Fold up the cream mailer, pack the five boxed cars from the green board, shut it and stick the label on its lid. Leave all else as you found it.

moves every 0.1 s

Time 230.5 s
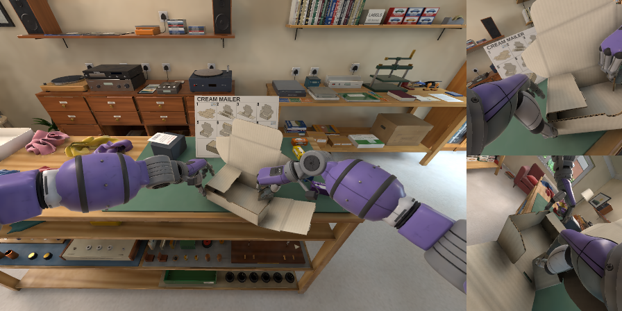C537 R529621353495598520404490525000t527550621i517553624m506545562r490544556e594571277 L480615359528595512475519405047t515496625i518412627m506456573r488421622e406551284 E500538

hold
L499501502
hold
hold
Rt485528482
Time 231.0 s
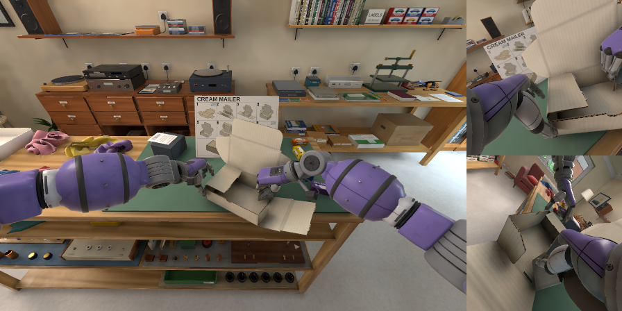C537 R529621353495598520404490525000t527550621i517553624m506545562r490544556e594571277 L479615359528595512475519405047t515496625i518412627m506456573r488421622e406551284 E500538

hold
L501499500503499501500t499505499i497494499m500500501r501534476
L503495497510497503500t500493500i498506500m500500499r502538445
L504492495516495504500t501475498i500524498m500500497r501527449
L504491495518494504500t503458494i503541493
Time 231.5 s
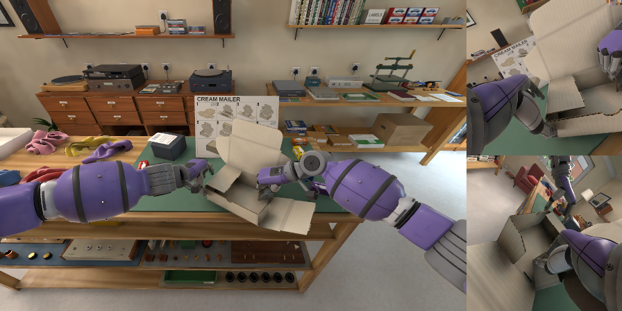C537 R529621353495598520404489525000t527550621i517553624m506545562r490544556e594571277 L480613358524594526478531407037t515490625i516420627m506456572r489460572e404556280 E500538

L507491496516500504500t500508499i499489499m500500502
L512494496511511506500t500524499i498473500e499501499
L516497495507519509500t500529499i498468499m500500502e500489506
Rt495532479i509463476 L514501496503521510500t500511499i499490499m500500501e501482509
L511503497499519509500t501500500i500501500
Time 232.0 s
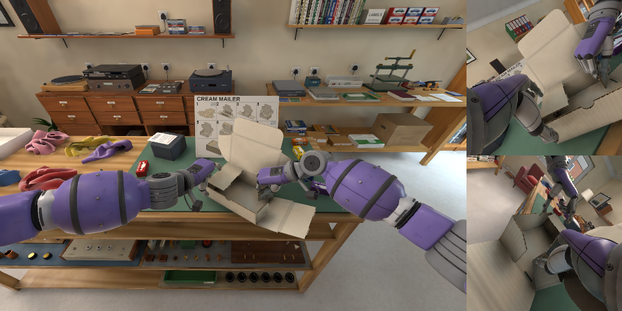C537 R529621352495598520404490525000t528550621i517553624m506545562r490544556e594571277 L486610356519590539455544422058t515503624i515404625m506457574r490460566e404556280 E500538

L508503499497515507500t500496500
L505503500497510504500
L501501501498505502500t500498500
hold
hold
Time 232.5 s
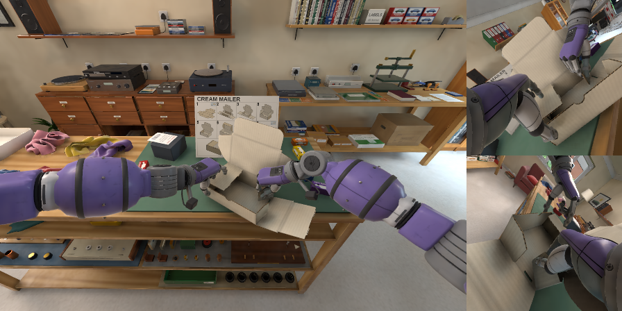C537 R529621353495598521404489525000t528551621i517553624m506545562r490544556e594571277 L488611355518592534440537429051t515498624i515408625m506457574r490460566e405549284 E500538

hold
L504504502497507507500
L507507504495514515500
L507506504498510522500
L506508501501504526500
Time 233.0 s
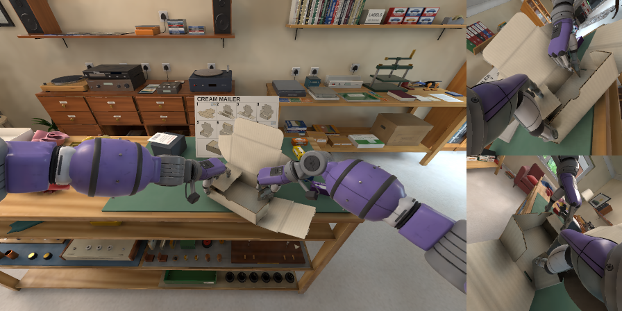C537 R529621353495598521404489525000t528551621i517553624m506545562r490544556e594571277 L490613356503596529425521437051t515498624i515408625m506457574r490460566e414536292 E500538

L506510499502500527500
Rt493531480i509463475 L506511500503498528500
L505513500502497528500i501501500e542498515
L503513500501495526500e539509512
L500513500500492523500e537514509
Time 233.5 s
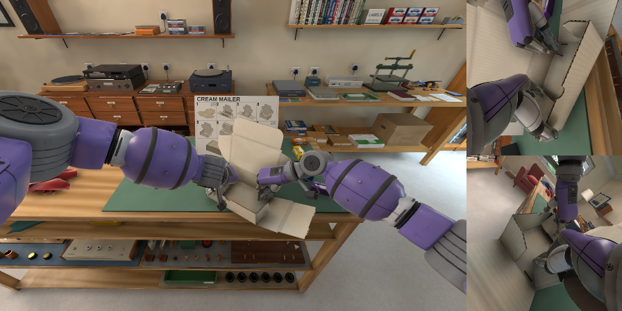C537 R529621353495598521404489525000t528551621i517553624m506545562r490544556e594571277 L490618356455584531426485434051t515498624i515408625m506457574r490460566e436532301 E500538

L497512500500490520500e531519506
L493509498498487515500i500502500e520523502
L489508496496485509500e510524499
L488506496496488506500e503518498
L490506496497494504500e499512499
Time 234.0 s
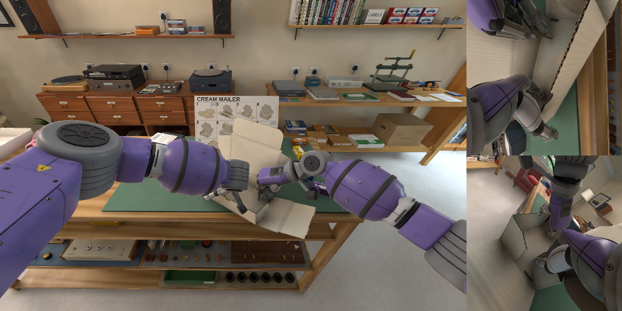C537 R529621353495598521404489525000t528551621i517553624m506545562r490544556e594571277 L486622353432571515447466422052t515498624i516405625m506457574r490460566e445543302 E500538

L491507497498496502500i499505501
L492506500i499506501
hold
Li500507501
Li500508501
Li500509501
